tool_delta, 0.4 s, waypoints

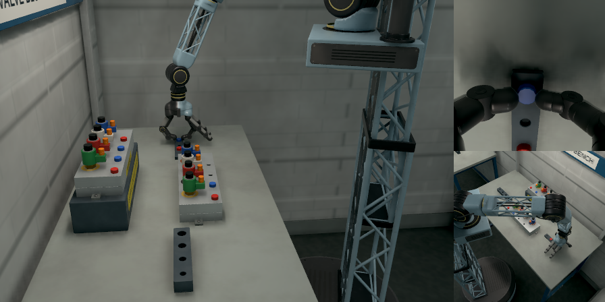R -193 664 1680, 0 100 0, 99 0 11, 16, tips 0 -23 157, 30 124 158, 0 16 160, -30 126 156. Base. Camera 684, 0 39 92, 100 -1 0

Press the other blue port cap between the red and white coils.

R500500498500500500484t500505499i500489508m500496498r500493506 B500500500
